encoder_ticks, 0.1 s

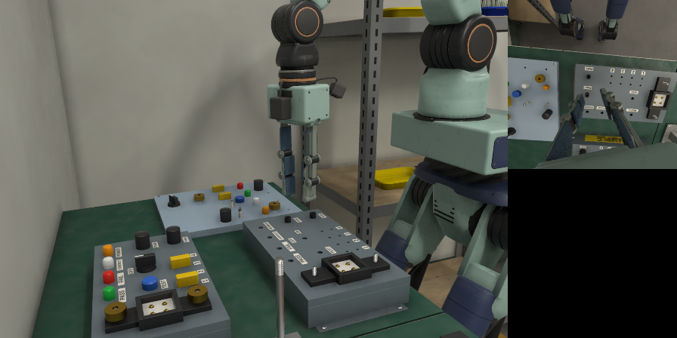R joints -6 21 -1 127 1 32 -15, 403 42 103, 0 1 -100, -34 94 1, 39. Torso joints 380. Base. Camera 713 704 348, -31 -91 -28, -94 33 -3
1974,2292,2041,3492,2065,2410,1875,39,380,0,0,2048

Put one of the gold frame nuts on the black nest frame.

2071,2292,2050,3508,2049,2394,1722,39,380,0,0,2048
